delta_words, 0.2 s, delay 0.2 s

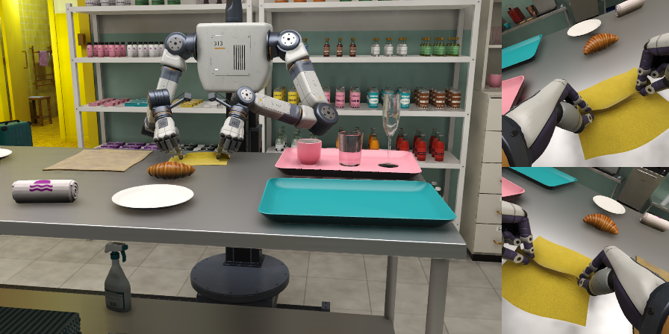R -241 371 1674, 34 94 1, 0 1 -100, 0, tips 15 38 125, 17 50 125, 6 44 66, -10 40 59, -22 40 53. L -109 372 1674, -34 94 1, 0 -1 100, 0, tips 16 -33 123, 17 -47 124, 6 -44 67, -10 -40 60, -21 -40 54. Base. Camera 1288, 0 24 97, 100 1 0

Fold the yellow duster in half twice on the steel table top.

R up 17 away 1t501519493i503482492m500501497r500501497l500502498 L up 18 tipaway 0t504464484i508534478m500499496r500498496l500499497 B500500500
